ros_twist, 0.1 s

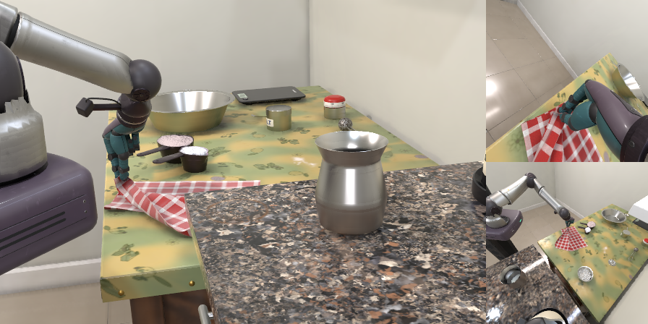R 527 273 52, 0 0 -100, 39 92 0, 0, tips 14 35 124, 22 44 123, 5 45 124, -10 43 56, -22 42 50. Camera -343 -652 483, 77 55 -32, 56 -82 -5

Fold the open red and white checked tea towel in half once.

twist: {linear: {x: 0.001, y: 0.003, z: -0.006}, angular: {x: 0.00, y: 0.00, z: 0.00}}
gripper: {position: 0.000}
thumb: {thumb_x: 0.000, thumb_y: 0.000, thumb_z: 0.000}
index: {index_x: 0.000, index_y: 0.000, index_z: 0.000}
middle: {middle_x: 0.000, middle_y: 0.000, middle_z: 0.000}
ring: {ring_x: 0.000, ring_y: 0.000, ring_z: 0.000}
little: {little_x: 0.000, little_y: 0.000, little_z: 0.000}
